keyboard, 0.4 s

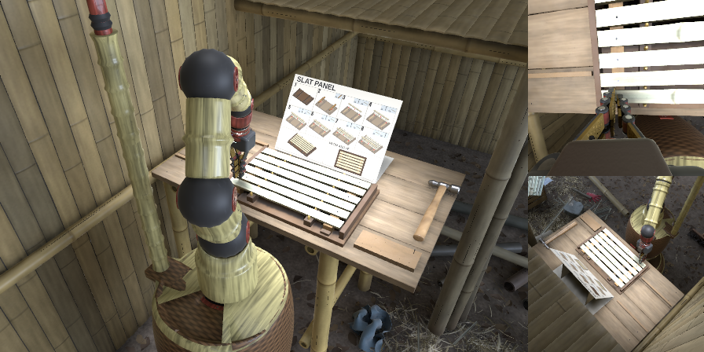R -94 838 1125, -5 99 14, 83 12 -54, 2. Base. Camera 1713, -1 61 80, 100 2 0

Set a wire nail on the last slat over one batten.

> d1 f1 x2
